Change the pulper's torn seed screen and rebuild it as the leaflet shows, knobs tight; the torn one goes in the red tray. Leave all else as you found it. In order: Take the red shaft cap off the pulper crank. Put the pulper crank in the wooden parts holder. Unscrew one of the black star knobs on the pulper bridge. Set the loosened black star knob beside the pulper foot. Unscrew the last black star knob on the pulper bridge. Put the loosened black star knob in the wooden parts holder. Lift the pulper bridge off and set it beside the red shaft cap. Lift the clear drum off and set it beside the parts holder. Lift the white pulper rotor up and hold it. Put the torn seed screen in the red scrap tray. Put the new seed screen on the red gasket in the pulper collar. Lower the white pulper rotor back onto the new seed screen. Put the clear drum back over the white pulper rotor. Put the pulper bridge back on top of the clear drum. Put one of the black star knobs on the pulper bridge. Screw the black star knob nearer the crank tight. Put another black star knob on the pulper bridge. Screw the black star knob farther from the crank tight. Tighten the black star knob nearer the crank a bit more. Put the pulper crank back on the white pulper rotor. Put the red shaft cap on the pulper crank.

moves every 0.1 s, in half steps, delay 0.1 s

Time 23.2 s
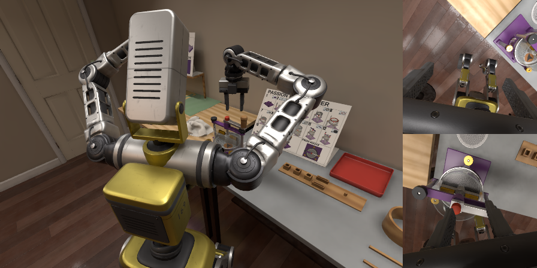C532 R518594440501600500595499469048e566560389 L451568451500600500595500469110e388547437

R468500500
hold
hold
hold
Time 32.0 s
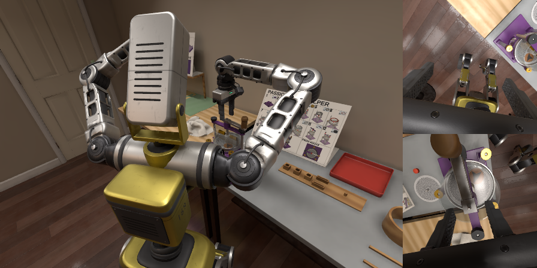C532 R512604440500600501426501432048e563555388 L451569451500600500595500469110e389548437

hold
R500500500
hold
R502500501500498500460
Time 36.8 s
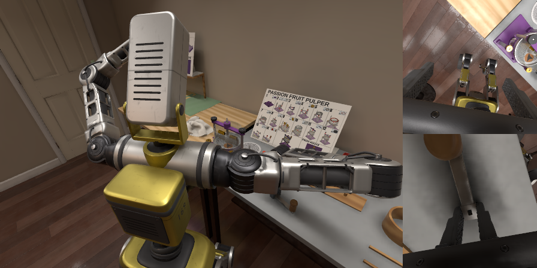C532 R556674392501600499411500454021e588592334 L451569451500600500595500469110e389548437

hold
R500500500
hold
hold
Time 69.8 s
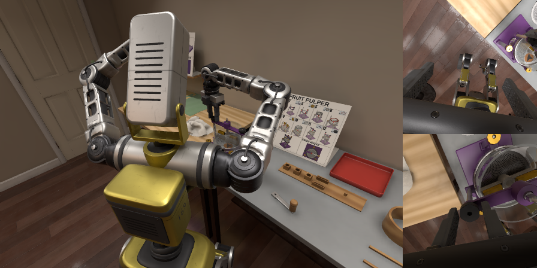C532 R498611455500600500550500413037e550569407 L451569451500600500595500469110e389548437

R500500500500602500500
R500500500502602501500e498482495
R500500500502594501500
R501500498500558500500
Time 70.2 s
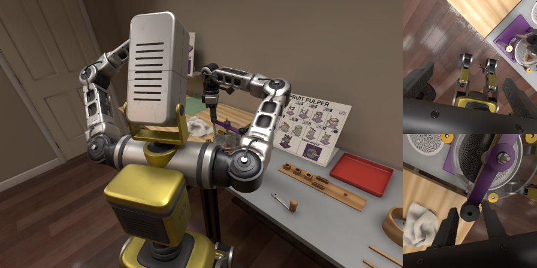C532 R498611455500600500477500403037e550566406 L451569451500600500595500469110e389548437

R500500500500522500500
hold
hold
R500500500500498500463
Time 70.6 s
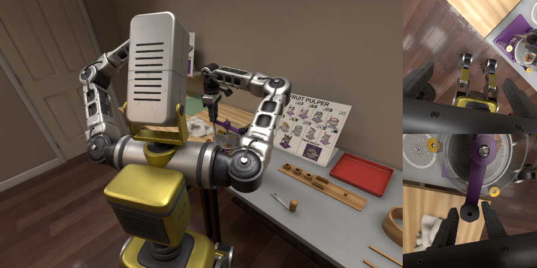C532 R498611455500600500460500409037e550565405 L451569451500600500595500469110e389548437

hold
hold
hold
R500500500500494500500
R500500500500458500500
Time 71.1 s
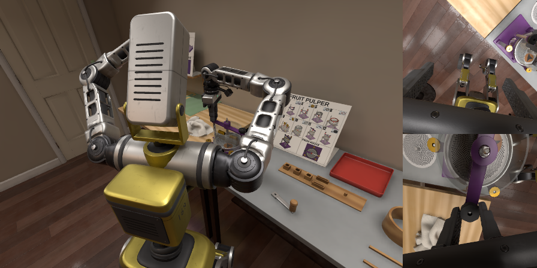C532 R498611455500600500460500408028e550565405 L451569451500600500595500469110e389548437

R500500500500420500500
R500500500500404500500
R500500500500400500500
R500500500500400500500
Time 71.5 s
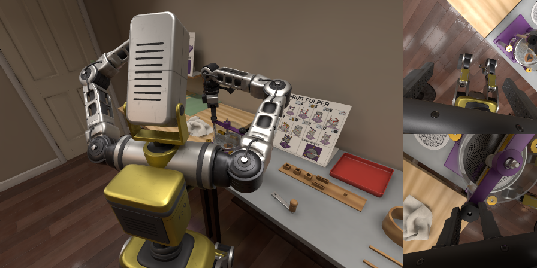C532 R498611455500600501507501400028e550567406 L451569451500600500595500469110e389548437

R501500498500400500500e498504504
R501500498500400500500
R501500498500398500500
R501500498500398500500
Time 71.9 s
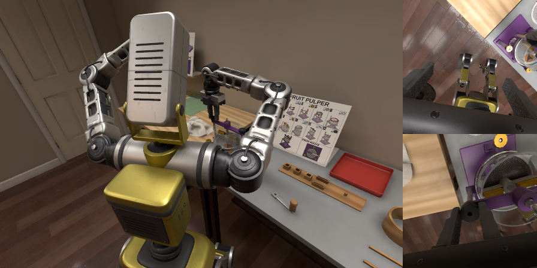C532 R498611455500600500573501432028e550569406 L451569451500600500595500469110e389548437

R501500498500400500500
R501500498500400500500
R501500498500400500500
R501500498500400500500
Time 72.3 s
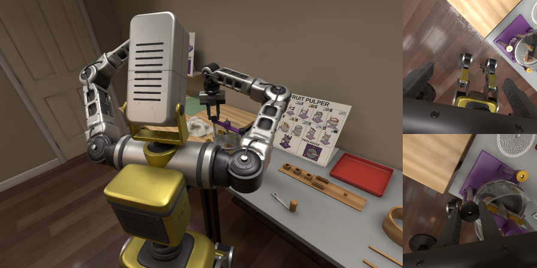C532 R498611455499600500600501500028e550572407 L451569451500600500595500469110e389548437

R500498500501406498500
R500496500501440498500
R501494498
hold
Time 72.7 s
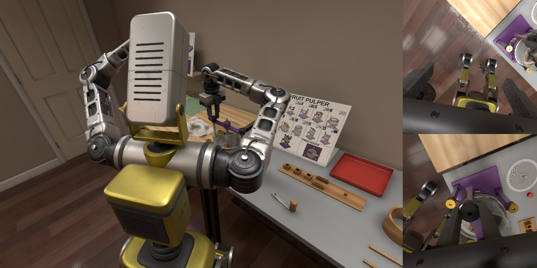C532 R498611455500600500581500559028e550574408 L451569451500600500595500469110e389548437

R500496500498500499500
hold
R500500500500500500500
hold
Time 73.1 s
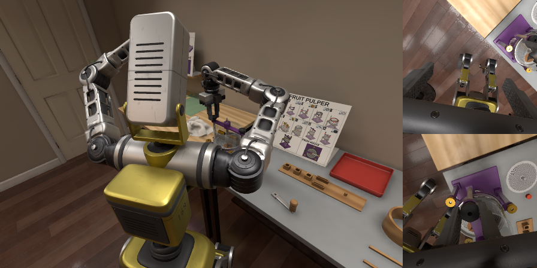C532 R498610455500600500580500560028e550574408 L451569451500600500595500469110e389548437

R500498500
R500482500
R505464498500504500500
R529456493500528500500e513460479
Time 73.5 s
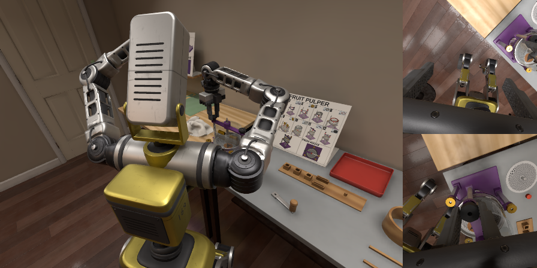C532 R498609455500600500580500560028e550573408 L451569451500600500595500469110e389548437

R556456486500554500500e533452462
R577466482500574500500e547468455
R585482479500584500500e552474448
R589492479500588500500e552476442
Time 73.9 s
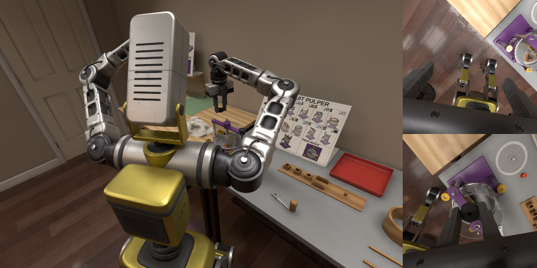C532 R509600453500600500596500528028e556565401 L451569451500600500595500469110e389548437

R589498479500588500500e549486445
R582516480500588500500e546502452
R572532482498588499500
R563548485498588499500
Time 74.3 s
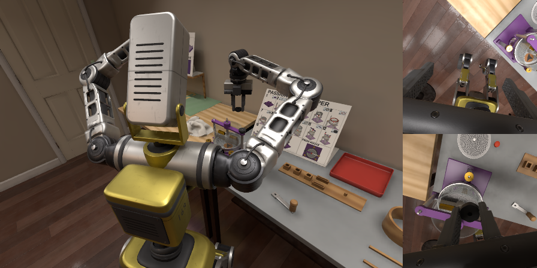C532 R527601448500600501593500463028e567563390 L451569451500600500595500469110e389548437

R555560488500588500500
R548570488500588500500
R543576490500588500500e527524472
R541582491500588500500
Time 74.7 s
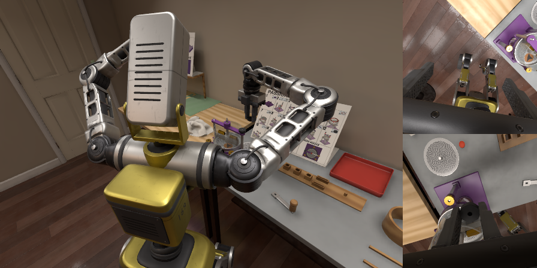C532 R538611445500600500558500419028e574568383 L451569451500600500595500469110e389548437

R539584490500588500500
R539584490500588500500
R538584492501588498500
R538586492501588498500
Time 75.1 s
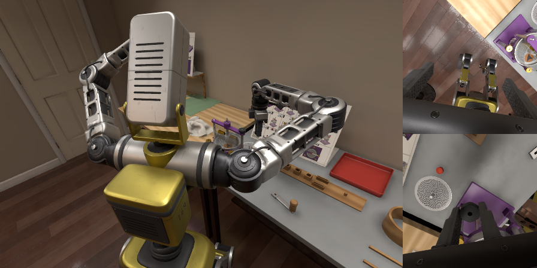C532 R548631443500600500488500401028e579574378 L451569451500600500595500469110e389548437

R539586490500588500500
R539586490500590500500
R538586492500588500500
R536586491503584499500
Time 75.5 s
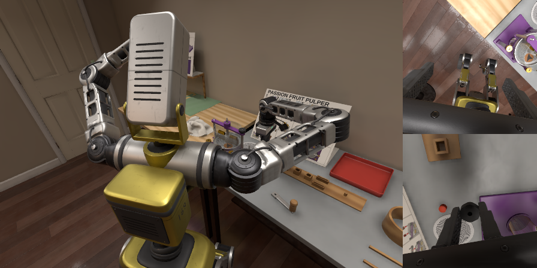C532 R557650441500600499429499430028e582582375 L451569451500600500595500469110e389548437

R534584492503576499500
R522572494500550500500
R510558498500524500500
R502542501
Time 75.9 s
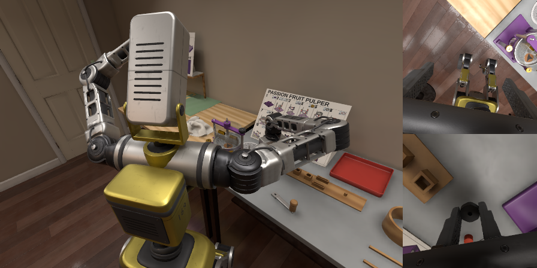C532 R563667439500600499403500475028e583589374 L451569451500600500595500469110e389548437

R500530500
R500516500
hold
hold
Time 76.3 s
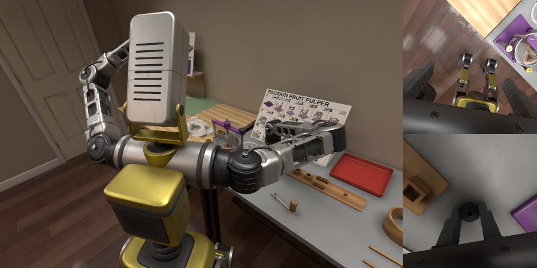C532 R564674439500600500402500478028e582592375 L451569451500600500595500469110e389548437

hold
R498502499500500500520
R498500499
hold
hold
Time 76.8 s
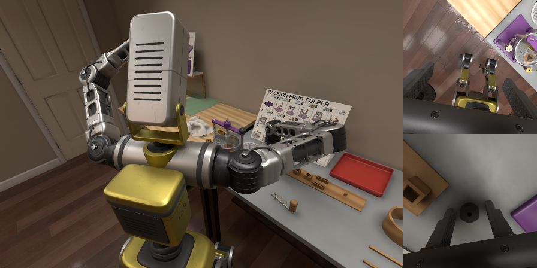C532 R563674439500600500402500478048e582592375 L451569451500600500595500469110e389548437

hold
hold
R498468499500504500500e502480496 Le502500501
R494434498500512500500
R482414492500534500500
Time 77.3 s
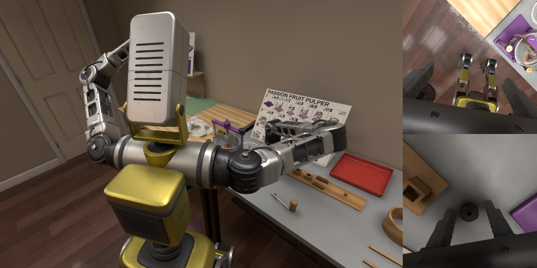C532 R563672439500600500402500479048e582590375 L451569451500600500595500469110e389548437

R469410487499556502500
R462408486500568500500
R459406485498572499500
R457406484497576501500e497458492
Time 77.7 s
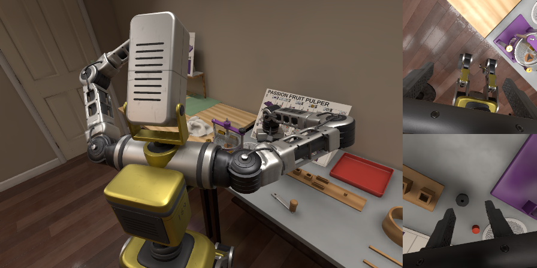C532 R558653437500600501401500515048e583583371 L451569451500600500595500469110e389548437

R457406484499576502500e493454495
R457406484500576500500
R458406482498576499500
R458406482497576501500
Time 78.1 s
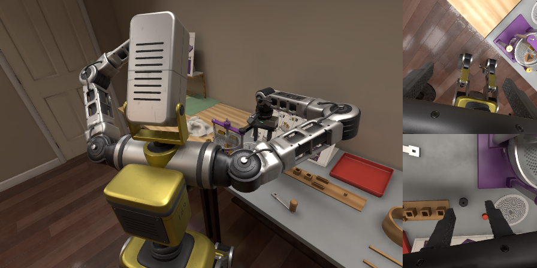C532 R548632434500600501424500566048e582574370 L451569451500600500595500469110e389548437

R457406484499576502500
R455410483500578500500e480448502
R449416481500580500500e475444503
R444436479500580500500e474450504
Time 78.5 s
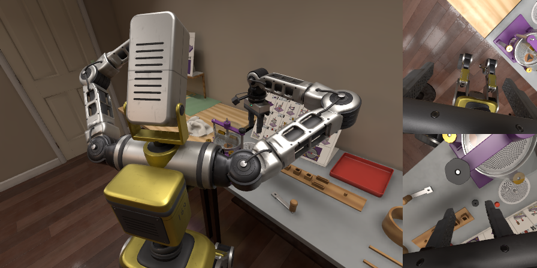C532 R539612430500600500472500596048e579564370 L451569451500600500595500469110e389548437

R440466477499574502500e478462506
R456508482497552501500
R474538489499528502500
R491548496499512502500
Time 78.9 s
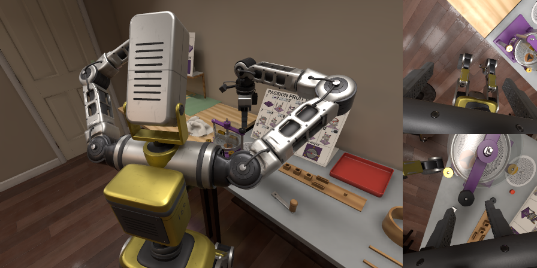C532 R527604425500600500522500597048e574556371 L451569451500600500595500469110e389548437

R498542499
R499524502
R500508500
R500500500
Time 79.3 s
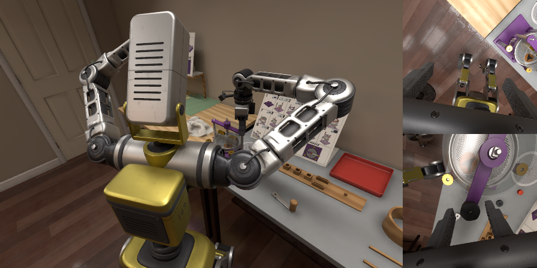C532 R526612425500600500528500596048e575558372 L451569451500600500595500469110e389548437

hold
R500500500500500500460
R500500500500500500460
R498500499501500498464
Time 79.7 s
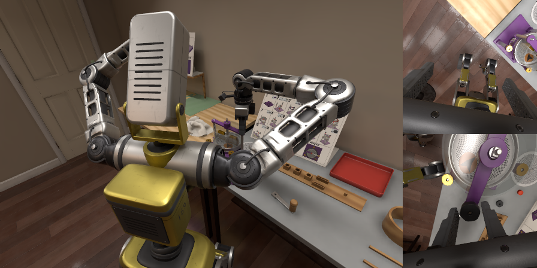C532 R526612425500600500528500596036e575559372 L451569451500600500595500469110e389548437

hold
hold
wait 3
R500500500500454500500
R500500500500410500500
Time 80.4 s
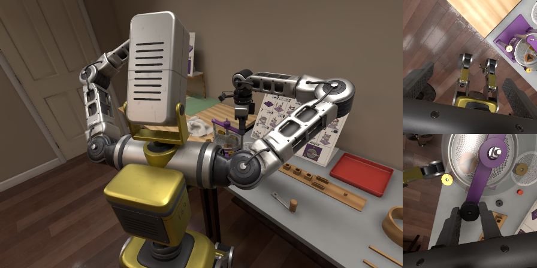C532 R526612425500600500528500596029e575558372 L451569451500600500595500469110e389548437

R498500499500392500500
R499500497500390500500e505514504
R499500497500390500500
R499500497500390500500
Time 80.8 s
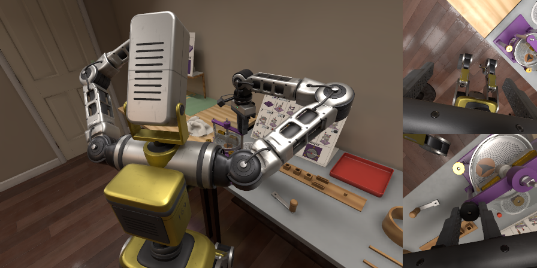C532 R526612425500600500457500590029e576562374 L451569451500600500595500469110e389548437

R499500497500390500500
R499500497500390500500e503514503
R499500497500390500500 Le498496495
R499500497500390500500
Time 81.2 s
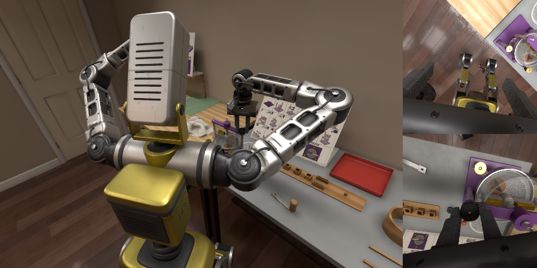C532 R526612425500600500405500531029e577565375 L451569451500600500595500469110e389548437

R502500496500390500500
R502500496500390500500
R502500496500390500500e503514503
R502500496498390499500
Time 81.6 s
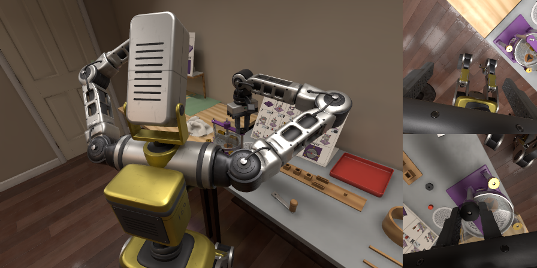C532 R526612425500600500412500452029e578569376 L451569451500600500595500469110e388547437

R501500498498390499500
R501500498500390500500e500510504
R502500496500390500500
R503500499500390500500
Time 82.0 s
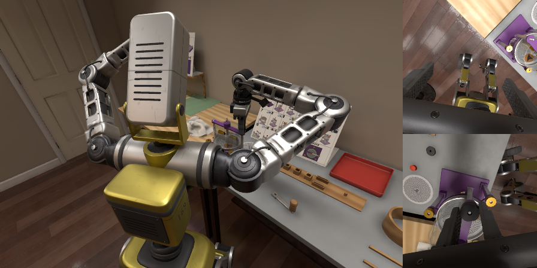C532 R526612425500600500475500403029e578572377 L451569451500600500595500469110e388547437

R503500499500390500500
R503500499500392500500e500510504
R503500499501392498500
R503500499501392498500
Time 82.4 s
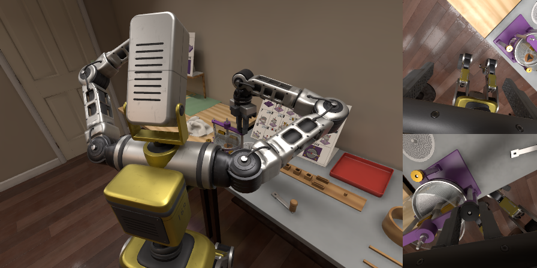C532 R526612425500600500553500415029e579574378 L451569451500600500595500469110e388547437

R500500500500390500500
R500500500500390500500e498494499
R500500500500392500500
R500500500500392500500e500500500
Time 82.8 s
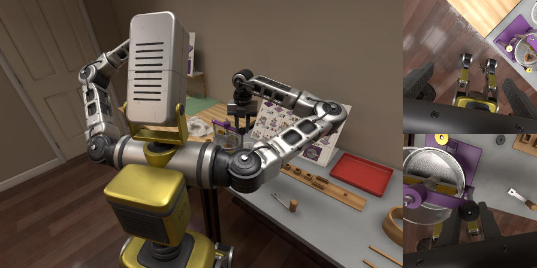C532 R526612425500600500598500480029e579576379 L451569451500600500595500469110e388547437

R500500500500390500500
R500500500500398500500
R500500500500436500500
R500500500500476500500
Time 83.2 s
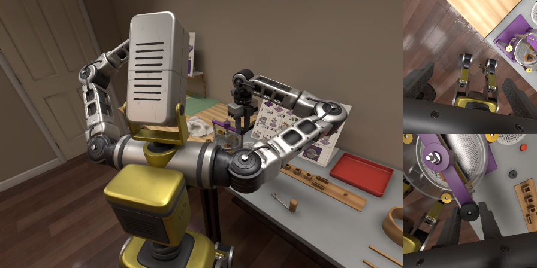C532 R526612425500600500583500555029e579578380 L451569451500600500595500469110e388547437

hold
hold
R500500500500500500515
R500500500500500500508
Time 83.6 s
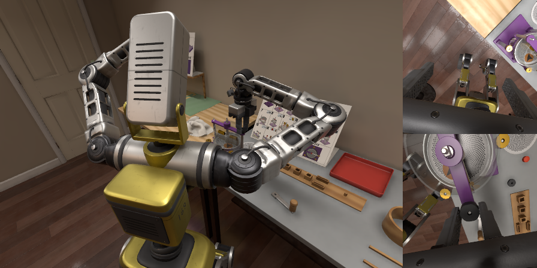C532 R526612425500600500577500564029e579578380 L451569451500600500595500469110e388547437

hold
hold
R500500500500508500500
R500500500500546500500
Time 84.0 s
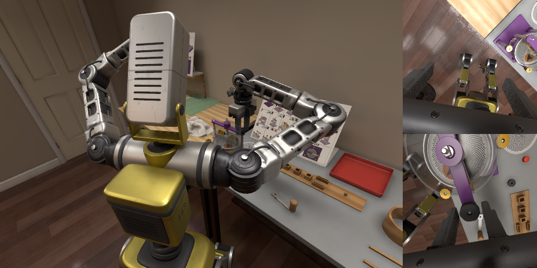C532 R526612425500600500577500564037e579578380 L451569451500600500595500469110e388547437

R500500500500588500500e501484492
R500500500500608500500
R500498500500612500500
R500498500500612500500
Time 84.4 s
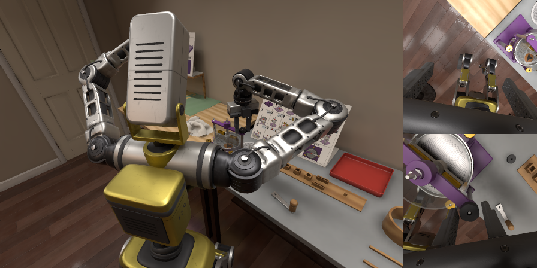C532 R526612425500600500600500505037e579576379 L451569451500600500595500469110e388547437

R500500500500612500500e499484493
R500500500500612500500
R500500500500614500500
R500500500500612500500
